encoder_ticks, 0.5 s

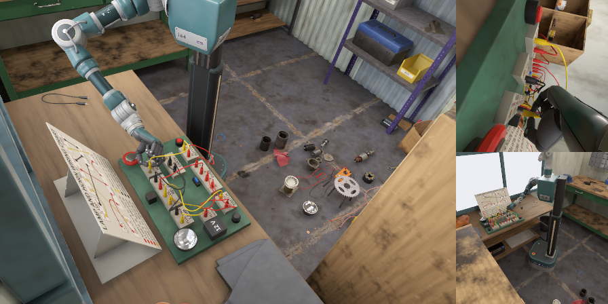R joints 68 33 -113 100 -73 -17 70, 511 102 858, 80 42 -42, -42 90 9, 1, tips 18 34 106, 19 56 108, 7 45 63, -10 43 56, -22 42 51. Torso joints 727. Base. Camera 1112 546 1791, -64 -19 -74, -43 89 14
2822,2426,761,3190,1216,1855,2844,1,18,34,106,19,56,108,7,45,63,-10,43,56,-22,42,51,727,0,0,2048

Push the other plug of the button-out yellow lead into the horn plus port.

2815,2424,764,3183,1205,1856,2851,0,18,39,104,20,50,105,7,45,63,-10,43,56,-22,42,52,727,0,0,2048
